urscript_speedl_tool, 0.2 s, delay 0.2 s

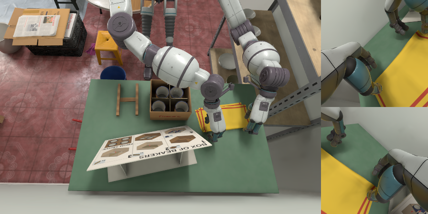R 275 785 221, 0 100 0, 25 1 -97, 50, tips 21 22 153, 30 93 155, 5 93 155. L 468 783 251, 7 99 -13, 22 11 97, 51, tips 22 -22 154, 30 -93 155, 6 -93 154. Base. Camera 835, 4 92 39, 100 -4 0

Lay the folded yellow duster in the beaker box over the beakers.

speedl(in_tool([0.076, -0.076, -0.032, 0.02, 0.00, -0.96]), a=5) # right
rq_move(147) # right
set_thumb([0.000, 0.000, 0.000]) # right
set_index([0.000, 0.000, 0.000]) # right
set_middle([0.000, 0.000, 0.000]) # right
speedl(in_tool([0.043, -0.080, -0.006, -0.09, 0.08, 0.85]), a=5) # left
rq_move(146) # left
set_thumb([0.000, 0.000, 0.000]) # left
set_index([0.000, 0.000, 0.000]) # left
set_middle([0.000, 0.000, 0.000]) # left
set_base([0.000, 0.000, 0.00])
